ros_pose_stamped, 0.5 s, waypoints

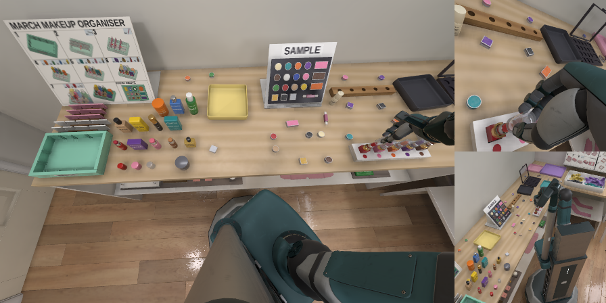R 536 71 127, -8 0 -100, 99 11 -8, 13, tips 15 33 124, 22 61 125, 4 62 125. Base. Head 52 69. Camera -25 217 606, 23 28 -93, 78 -62 0
pose: {position: {x: 0.5364, y: 0.0710, z: 0.1275}, orientation: {x: -0.668, y: -0.743, z: 0.027, w: 0.028}}
gripper: {position: 0.0130}
thumb: {thumb_x: 0.0153, thumb_y: 0.0333, thumb_z: 0.1240}
index: {index_x: 0.0219, index_y: 0.0607, index_z: 0.1249}
middle: {middle_x: 0.0041, middle_y: 0.0620, middle_z: 0.1248}
base: {forward: 0.0000, left: 0.0000, turn_left: 0.000}
head: {pan: 0.900, tilt: 1.200}

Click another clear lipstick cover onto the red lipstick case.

pose: {position: {x: 0.5357, y: 0.0717, z: 0.1223}, orientation: {x: -0.668, y: -0.743, z: 0.027, w: 0.028}}
gripper: {position: 0.0006}
thumb: {thumb_x: 0.0181, thumb_y: 0.0540, thumb_z: 0.1161}
index: {index_x: 0.0207, index_y: 0.0469, index_z: 0.1200}
middle: {middle_x: 0.0046, middle_y: 0.0538, middle_z: 0.1214}
